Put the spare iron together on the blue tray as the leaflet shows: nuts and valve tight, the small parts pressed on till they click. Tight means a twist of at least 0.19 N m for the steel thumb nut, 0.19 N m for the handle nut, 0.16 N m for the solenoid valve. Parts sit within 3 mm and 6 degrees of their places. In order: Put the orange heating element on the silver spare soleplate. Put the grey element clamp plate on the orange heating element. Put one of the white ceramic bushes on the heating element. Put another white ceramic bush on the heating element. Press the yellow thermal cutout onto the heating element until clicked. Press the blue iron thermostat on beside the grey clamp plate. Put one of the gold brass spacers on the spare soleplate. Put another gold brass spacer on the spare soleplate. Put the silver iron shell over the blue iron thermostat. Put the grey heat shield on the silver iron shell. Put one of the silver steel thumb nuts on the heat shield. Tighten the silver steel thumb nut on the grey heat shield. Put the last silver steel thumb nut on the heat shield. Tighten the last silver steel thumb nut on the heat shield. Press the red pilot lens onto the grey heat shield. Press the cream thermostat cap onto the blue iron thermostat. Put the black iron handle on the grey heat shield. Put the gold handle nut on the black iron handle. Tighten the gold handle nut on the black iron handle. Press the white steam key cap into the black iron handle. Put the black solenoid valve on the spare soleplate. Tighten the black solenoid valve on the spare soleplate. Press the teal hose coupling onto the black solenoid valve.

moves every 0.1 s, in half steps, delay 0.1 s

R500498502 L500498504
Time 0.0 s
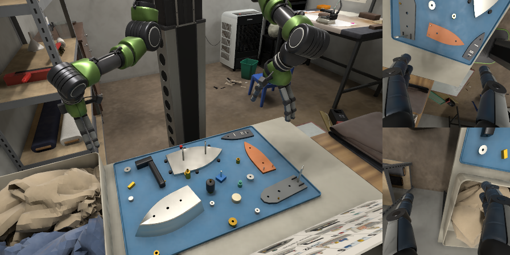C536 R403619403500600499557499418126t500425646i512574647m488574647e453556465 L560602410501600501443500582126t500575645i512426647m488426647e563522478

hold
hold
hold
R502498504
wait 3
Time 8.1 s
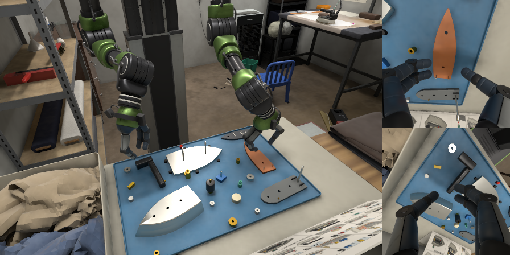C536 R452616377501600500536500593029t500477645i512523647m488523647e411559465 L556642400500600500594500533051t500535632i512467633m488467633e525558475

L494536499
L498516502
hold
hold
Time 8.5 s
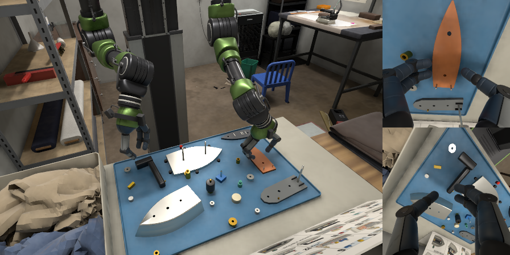C536 R452615377501600500536500593029t500477645i512523647m488523647e411559465 L555647400500600499594500533051t500535632i512467633m488467633e525558473

hold
hold
hold
L498498502
hold
hold
L500498502
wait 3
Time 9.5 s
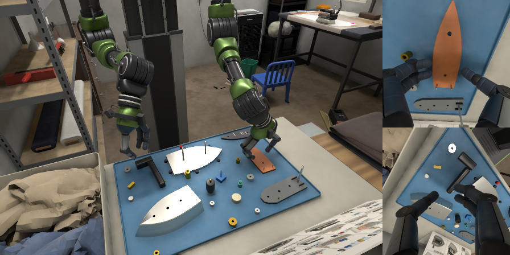C536 R452616377501600500536500593029t500477645i512523647m488523647e411559465 L555647400500600499594500533051t500535632i512467633m488467633e525558473

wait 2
L500508504
L500516504
L498522504
L498522502
L498518502
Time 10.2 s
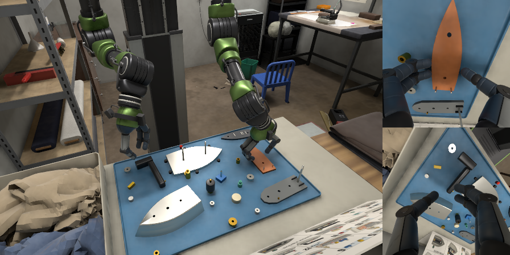C536 R452616377501600500536500593029t500477645i512523647m488523647e411559465 L555650400500600499594500533051t500535632i512467633m488467633e525557472

L500514502
hold
hold
hold
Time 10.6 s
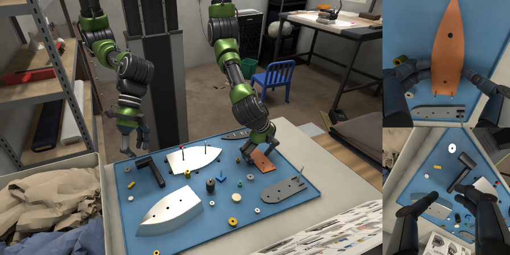C536 R452616377501600500536500593029t500477645i512523647m488523647e411559465 L555652400500600499594500533051t500535632i512467633m488466633e525557471

Lt500496499i500502499m500502499
L500500502t500495498i500503499m500503499
hold
Li500503499m500503499
Lt500497499m500503499
Lt500496498i500503497m500504497
Li500503498
Li500503498
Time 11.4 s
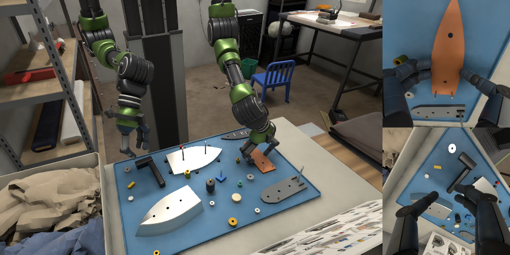C536 R452616377501600500536500593029t500477645i512523647m488523647e411559465 L555652400500600499594500533045t500530629i512468631m488468631e525557471

Lt500497499i500504499m500504499
hold
Lt500496499i500505499m500505499
hold
Lt500495498i500506498m500506498
hold
Lt500493498i500507498m500507498
hold
hold
Lt500491497i500508497m500509497
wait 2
Lt500490496i500509497m500510497
hold
Lt500488496i500510497m500511497
hold
Lt500487495i500511496m500512496
hold
Lt500486494i500512496m500513496
L500498502
L500492502t500485493i500513495m500514495
L498484502500502500500
L494470499500504500500
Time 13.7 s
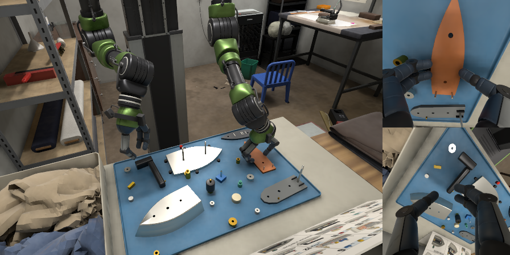C536 R452616377501600500536500593029t500477645i512523647m488523647e411559465 L555651400500600499594500533045t500530628i512468631m488468631e525557472

L486460501500508500500
L474454504500518500500
L461454504500530500500
L447458507500544500500
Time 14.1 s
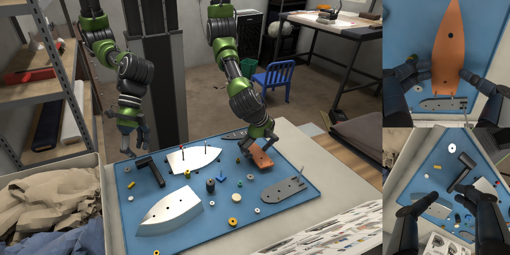C536 R452616377501600500536500593029t500477645i512523647m488523647e411559465 L551644401500600499597500524045t500530628i512468631m488468631e524559477

L435460504500552500500
L425464505498556500500
L419466507498558500500
L415470506500558500500
